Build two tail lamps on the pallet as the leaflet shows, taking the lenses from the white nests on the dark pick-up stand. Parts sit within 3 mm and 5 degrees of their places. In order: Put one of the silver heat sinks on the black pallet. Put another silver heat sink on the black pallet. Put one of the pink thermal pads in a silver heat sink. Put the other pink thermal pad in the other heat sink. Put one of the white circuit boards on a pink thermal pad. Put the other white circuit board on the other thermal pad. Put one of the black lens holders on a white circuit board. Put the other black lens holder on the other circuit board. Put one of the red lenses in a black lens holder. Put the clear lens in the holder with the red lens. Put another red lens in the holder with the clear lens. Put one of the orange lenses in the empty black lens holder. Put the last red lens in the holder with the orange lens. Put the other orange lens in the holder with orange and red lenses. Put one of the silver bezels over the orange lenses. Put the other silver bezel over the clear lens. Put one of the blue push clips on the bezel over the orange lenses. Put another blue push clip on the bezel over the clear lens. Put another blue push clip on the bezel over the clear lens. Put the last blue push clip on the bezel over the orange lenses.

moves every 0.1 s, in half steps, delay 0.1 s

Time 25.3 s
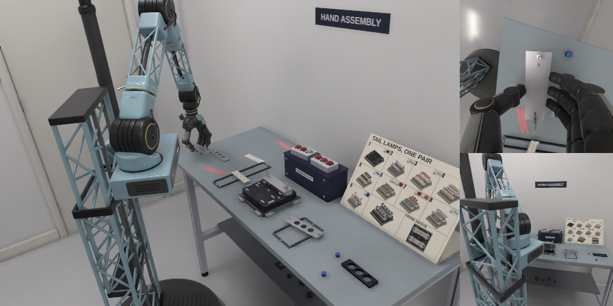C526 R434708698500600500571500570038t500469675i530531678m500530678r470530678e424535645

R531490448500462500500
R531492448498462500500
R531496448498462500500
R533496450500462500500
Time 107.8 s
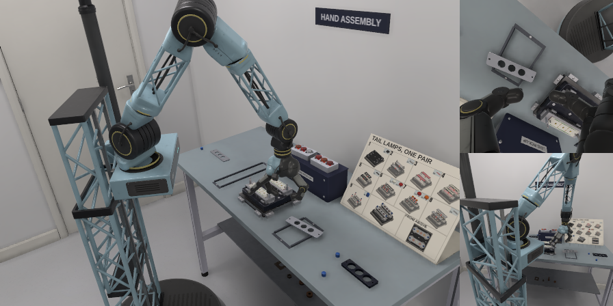C526 R527698552500600500413499549045t500465658i530625657m500533660r470622659e469531528

R528504453500538500500
R528504455500538500500
R528506453498538498500
R526508453498538498500
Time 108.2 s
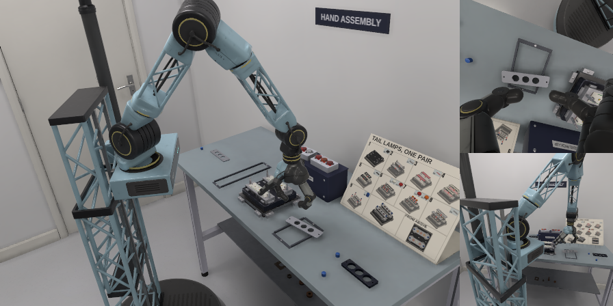C526 R533699542499600501431499572045t500465658i530625657m500533660r470622659e470533525

R526510455500538500500
R528510455500538500500
R528510453500538500500
R528508455500536500500
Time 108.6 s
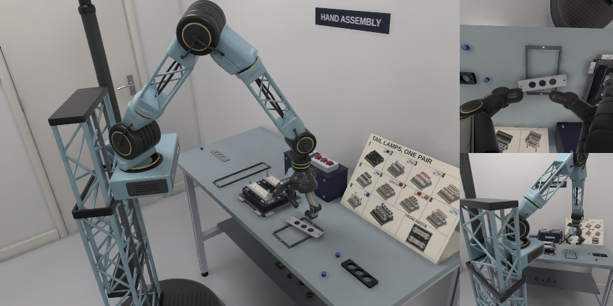C526 R540701532500600501455499589045t500465658i530625657m500533660r470622659e473536523

R526508453498536500500
R528508453498538498500
R528510455500538498500
R526510453500538500500
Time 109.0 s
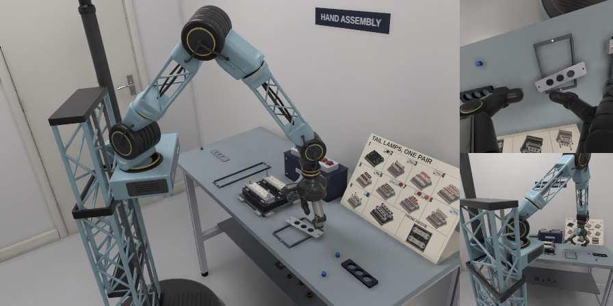C526 R546703522500600500482500598045t500465658i530625657m500533660r470622659e477540522

R527510451500538500500
R528508455500538500500
R526510455498538500500
R528510453498538498500
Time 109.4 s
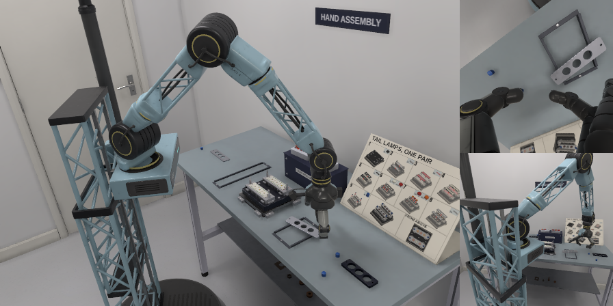C526 R551705514499600501507499600045t500465658i530625657m500533660r470622659e480544519

R528508453500538498500
R526508453500538500500
R528510453500536500500
R528510455500536500500
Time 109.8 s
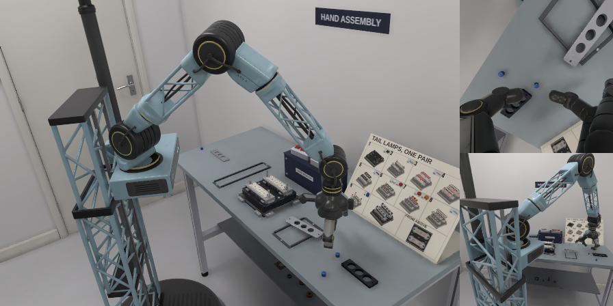C526 R558707502499600501539500592045t500465658i530625657m500533660r470622659e484549518

R526510455500538500500
R526510455498538498500
R528510455498538498500
R528508453500538500500
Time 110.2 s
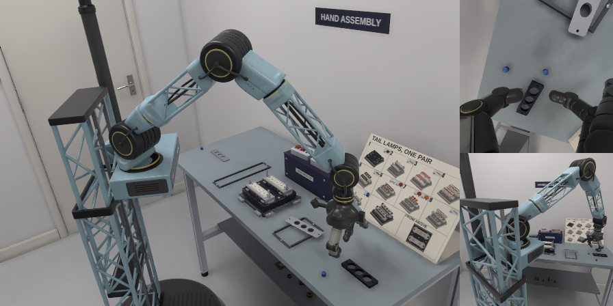C526 R565710493500600500563500578045t500465658i530625657m500533660r470622659e488555516

R526510453500536500500
R526512455498536500500
R524514463500532498500
R518516471500524498500
